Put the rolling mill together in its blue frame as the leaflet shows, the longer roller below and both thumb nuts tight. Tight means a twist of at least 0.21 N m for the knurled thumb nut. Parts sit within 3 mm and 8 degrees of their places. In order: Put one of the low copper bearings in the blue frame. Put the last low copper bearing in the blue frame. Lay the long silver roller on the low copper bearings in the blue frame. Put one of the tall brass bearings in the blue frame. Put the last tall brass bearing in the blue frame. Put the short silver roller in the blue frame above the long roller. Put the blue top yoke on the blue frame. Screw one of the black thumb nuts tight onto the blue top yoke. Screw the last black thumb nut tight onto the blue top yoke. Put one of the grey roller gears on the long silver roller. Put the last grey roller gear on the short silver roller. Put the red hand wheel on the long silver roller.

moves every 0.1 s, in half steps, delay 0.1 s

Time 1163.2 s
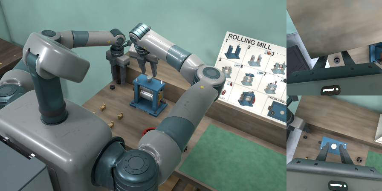C540 R515704533517593534590500457043e558653446 L475750577500600500576500435052e404664530

hold
L500500496
hold
L500496496
L500478496
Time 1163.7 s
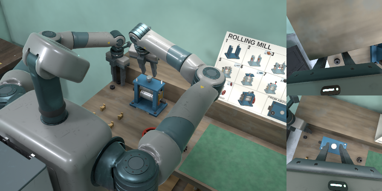C540 R515703533517593534590500457043e558653446 L475751577500600500576500435052e404665530

L500460496
L500450496
L500454496
L500468496
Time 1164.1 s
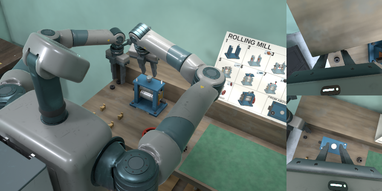C540 R515703533517593534590500457043e558653446 L475746577500600500576500435052e403662530

hold
L498494496
hold
hold
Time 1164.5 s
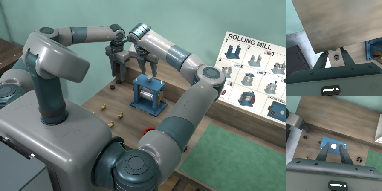C540 R515704533517593534590500457043e558653446 L475742577500600500576500435052e403660530

hold
L500520498
L500540498
L500550498
L500544498
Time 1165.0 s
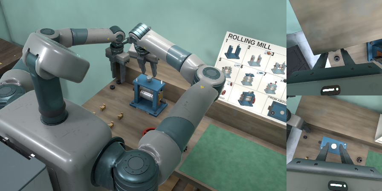C540 R515703533517593534590500457043e558653446 L475746577500600500576500435052e403662530

L500526496
hold
L500502496
hold
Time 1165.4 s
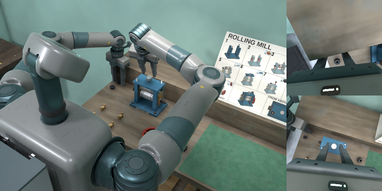C540 R515704533517593534590500457043e558653446 L475751578500600500576500435052e404665530

hold
L500478498
L500460498
L498448496
L498452494
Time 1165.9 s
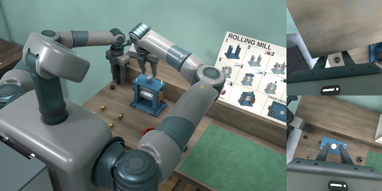C540 R515704533517593534590500457043e558653446 L475747578500600500576500435052e404664530

L498468494
L500482496
hold
hold
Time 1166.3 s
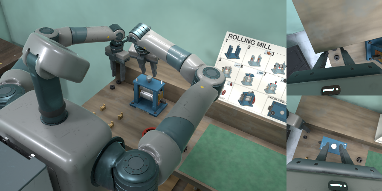C540 R515703533517593534590500457043e558653446 L475742577500600500576500435052e403661530

hold
L500520496
L502540494
L500550494
L500544494
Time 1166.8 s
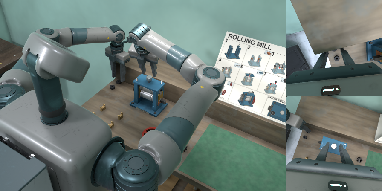C540 R515703533517593534590500457043e558653446 L475744577500600500576500435052e403662530

L500526496502500500500
L500512496
L500502496
hold
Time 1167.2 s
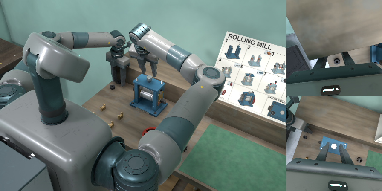C540 R515703533517593534590500457043e558653446 L475751577500600500576500435052e404665530

hold
hold
L500478498
L498460498
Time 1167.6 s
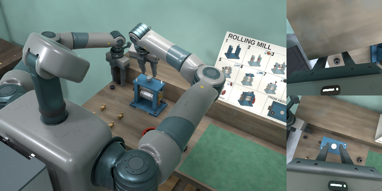C540 R515703533517593534590500457043e558653446 L475751577500600500576500435052e404665530

L500446498
L498450498e518476501
L498466498
hold
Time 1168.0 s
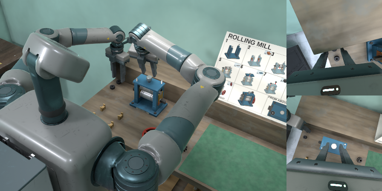C540 R515703533517593534590500457043e558653446 L475744577500600501576500435052e403661530

hold
hold
L500518496
L502538494
L500548494498500500500
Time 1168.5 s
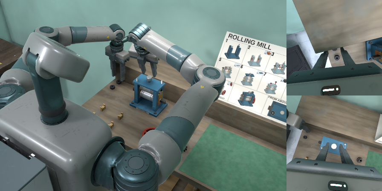C540 R515703533517593534590500457043e558652446 L475743578500600500576500435052e403660530

L500542496
L500526496
hold
hold
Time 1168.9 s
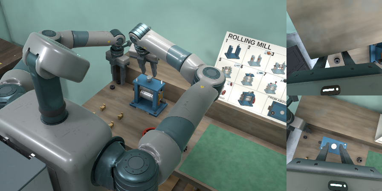C540 R515704533517593534590500457043e558652446 L475750577500600499576500435052e404664530

hold
hold
L500478498
L500460498
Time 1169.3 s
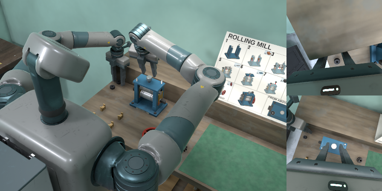C540 R515703533517593534590500457043e558652446 L475751577500600499576500435052e404664530

L502448498502500500500
L502452496
L502466496
hold
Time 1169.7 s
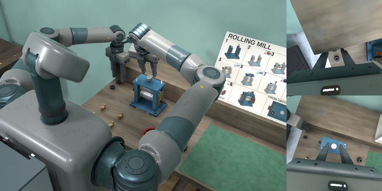C540 R515703533517593534590500457043e558652446 L475743577500600500576500435052e403661530

hold
hold
L498520496
L498540494
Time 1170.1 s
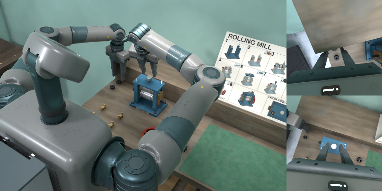C540 R515703533517593534590500457043e558652446 L475742577500600500576500435052e403660530

L496550494
L498544496
L498526496
hold
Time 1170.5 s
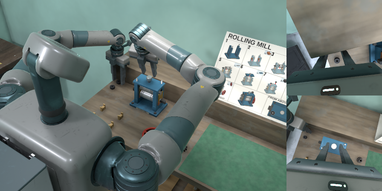C540 R515704533517593534590500457043e558652446 L475749577500600500576500435052e404663530

hold
hold
hold
L500480496
L500460496
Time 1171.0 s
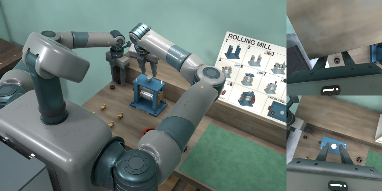C540 R515703533517593534590500457043e558652446 L475751577500600500576500435052e404664530

L502448498
L502452498
L502466498
hold
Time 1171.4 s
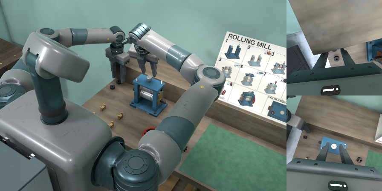C540 R515703533517593534590500457043e558652446 L475744577500600500576500435052e403661530

hold
hold
hold
L500520496
L500540496
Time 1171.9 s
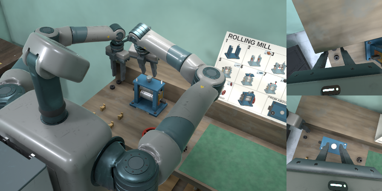C540 R515703533517593534590500457043e558652446 L475742577500600500576500435052e403660530

L500552496
L500544498
L500528498
hold
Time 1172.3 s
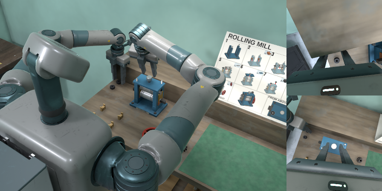C540 R515704533517593534590500457043e558652446 L475749577500600500576500435052e404664530

hold
hold
hold
L500498496500500500460
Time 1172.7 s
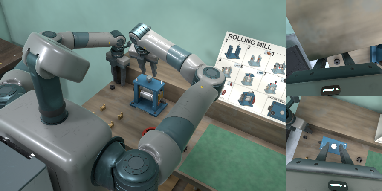C540 R515703533517593534590500457043e558652446 L475751578500600500576500435052e405665530

L500498496500500500460
L500498496500500500465
hold
L496490492
L493474486
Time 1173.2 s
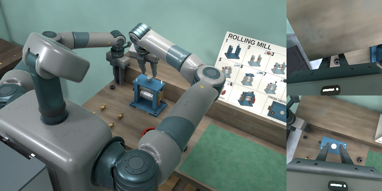C540 R515703533517593534590500457043e558652446 L475751578500600500576500435027e405665530

L487456479
L481442471
L479442471
L483450473
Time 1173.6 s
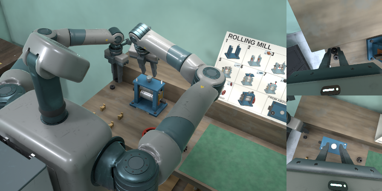C540 R515703533517593534590500457043e558652446 L473745575500600500576500435027e400662530

L489466481
L497480488
hold
hold
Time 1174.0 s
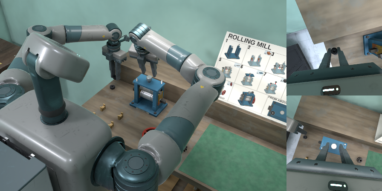C540 R515703533517593534590500457043e558652446 L471739572500600500576500435027e396658530

hold
R511500470498496498512 L509482484500492500500
R527498441496490496532 L519462471500482500500
R544498406492484494500 L532436451500470500500e524464499
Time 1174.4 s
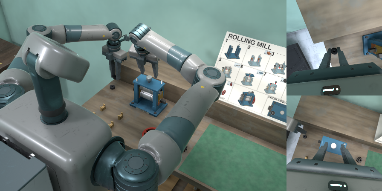C540 R515704532517593534590499457055e559652445 L471738572500600500576500435027e396658530

R553496382490482492520 L543418440500462500500e532456499
R558498368488480489500 L547410432500456500500
R560500364487478487515 L549410428500454502500
R564502367485478487500 L551418428500454502500
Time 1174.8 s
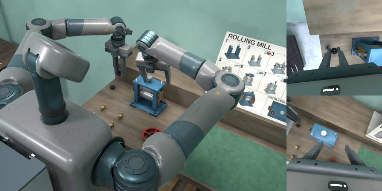C540 R524703513518593532594492468109e571652436 L479725562500600500589500454027e398650530

R570504371485476487508 L551426426500454502500
R578508371484476489500 L553436426500454500500
R582516371484476489500 L553444426500454500500
R587522376484476489500 L553452428498454500500
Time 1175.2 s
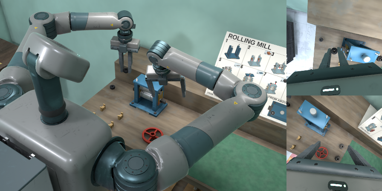C540 R536704492521594527597484482118e584651422 L487713551500600501598501480027e403643529

R589528382482476489500 L553460430498454500500
R593530386482476489500 L551466434500456500500
R595532388482476491505e555510378 L547476438500458500500
R597532388482476491500 L534498451500470500500e544498494
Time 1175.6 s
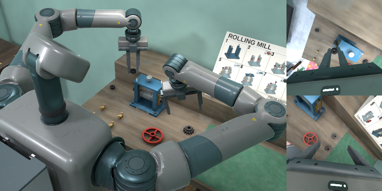C540 R549708475523595523597477496118e595653403 L495707541499600500600501503027e410639528

R597532390484476491500 L519518469500480500500e530510497
R595530392484476489497 L507524484e522510499
R595532392484476489500 Le512514501
R595528392482474489500
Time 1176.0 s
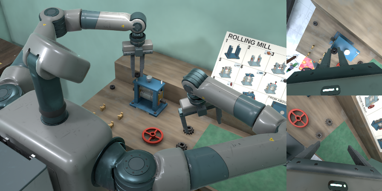C540 R567714455526595518595472514120e604654381 L500708535499600500599501517027e415638528

R597528392482474489500 L498500498
R597528392484476489500
R597528394484476489500
R593530394484476491500
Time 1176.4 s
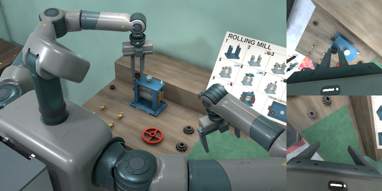C540 R584719438529595513590468530120e606656358 L500709534499600500599501517027e415638528

R589530398484476491500
R576526413488480491500
R559520432490486494500
R534512459494492496500
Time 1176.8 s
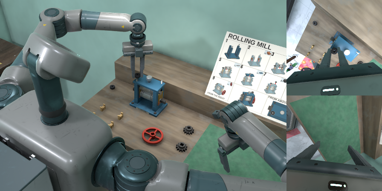C540 R598724422532594510584467544120e605658336 L500708534499600500599501517027e415638528

R515506481
hold
hold
hold
hold
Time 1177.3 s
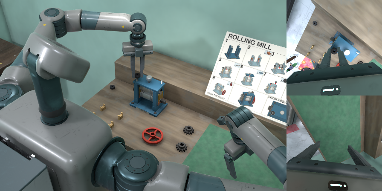C540 R602725419533594508582467547120e603658331 L500709534499600500599501517027e415638528

hold
R496498502 L496500500
hold
R496498502
L496500500
hold
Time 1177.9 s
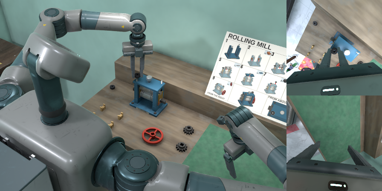C540 R601725419533594508582467547120e604658331 L500709535499600500599501517027e415638528

hold
L496502500500500498500
L496504502
L494508500
L494510500
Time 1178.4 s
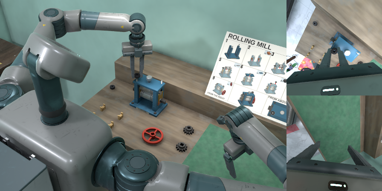C540 R601725419533594508582467547120e604658331 L500709535500600500599500517027e414639528

L496514498
L498516498
L498516498
L496520498
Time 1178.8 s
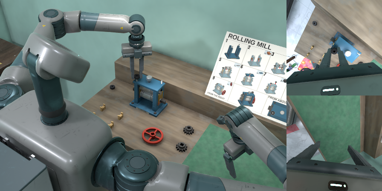C540 R601725419533594508582467547120e604658331 L500711535500600500599500517027e413640528

hold
L496506500
hold
hold
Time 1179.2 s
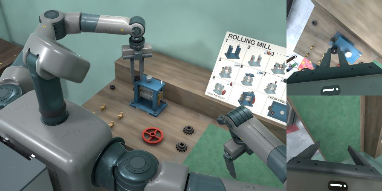C540 R602725419533594508582467547120e604658331 L500713535500600500599500517027e414641528

hold
L496504500500544500500
L496504500500586500500
L496504500500620500500
L494504500500632500500
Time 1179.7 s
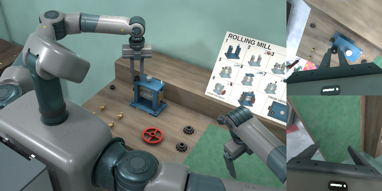C540 R602725419533594508582467547120e604658331 L500713535500600500600500506027e414641528

L494504500500636500500
L494504500500638500500e508514500
L494504500500638500500
L494502500500638500500
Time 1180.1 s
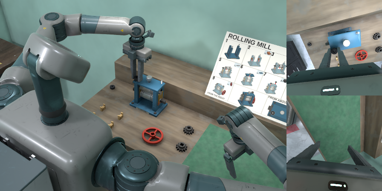C540 R602725419533594508582467547120e604658331 L500713535500600500578500437027e414643529

L494502500500638500500
L494502502500638500500
L494502502500638500500
L494502502500636500500
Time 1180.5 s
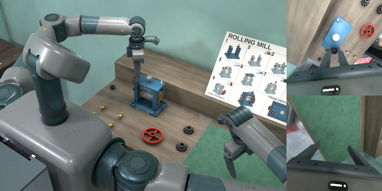C540 R602725419533594508582467547120e604659331 L500713535500600500511500401027e414645529

L494502502500636500500e508512500
R496500500 L492502502500636500500
L494502504500638500500
L494502504500638502500
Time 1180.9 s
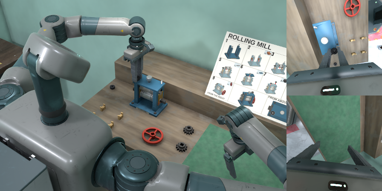C540 R602725419533594508582467547120e604658331 L500713535500600500431500428027e414646529

L494502504502638502500
L494502504502638500500
L494502504502638500500e512504499
L494502504502636500500
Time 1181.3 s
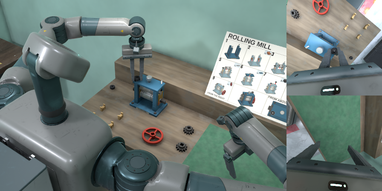C540 R601725419533594508582467547120e604658331 L500713534500600500401500488027e414648529

L494502504502636500500
L496502504502638500500
L496502504502638500500
L496502504502630500500
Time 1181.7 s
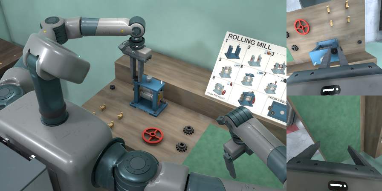C540 R601725419533594508582467547120e604659331 L500713534500600500427500569027e414648529

L496502504502594500500
hold
hold
hold
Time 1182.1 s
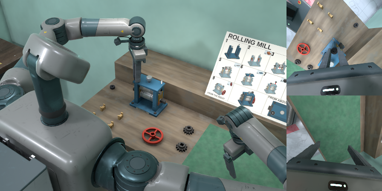C540 R601725419533594508582467547120e604659331 L500713535500600500477500597027e414649529

hold
hold
L496502502500502500515
L496502502500502500510
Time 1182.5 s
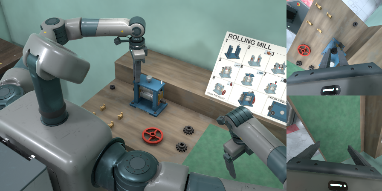C540 R601725419533594508582467547120e604659331 L500713535500600500479500598027e414649529

hold
hold
L498498498502474498500
L498498498502430498500
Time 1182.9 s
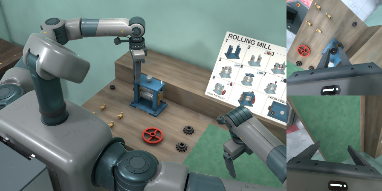C540 R601725419533594508582467547120e604659331 L499713535500600500480500598037e414649529

L498500500500390500500
L498500500500368500500e510498498
L498500498500360500500
L498498496500358500500
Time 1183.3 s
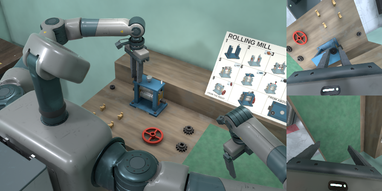C540 R601725419533594508582467547120e604659331 L499713535500600500443500582037e414649529

L496500496500356500500
L496500498500356500500e508498498
L496500500500356500500
L498498500500356500500
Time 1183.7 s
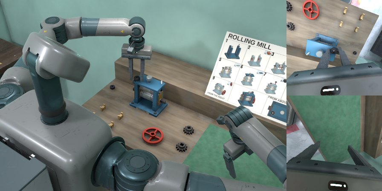C540 R601725419533594508582467547120e604658331 L500713535499600500400499505037e414648529

L498498500500356500500
L498500498500356500500e510492496
Re503498514 L498500498500356500500
L498500500500356498500
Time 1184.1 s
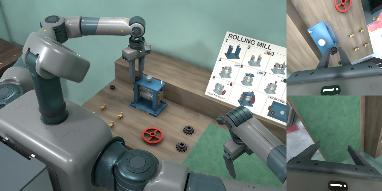C540 R601725419533594508582467547120e604658331 L499713535499600500428499430037e414646529

L498498500502356500500
L496500498502356500500
L498500498500356500500
L498500498500356498500
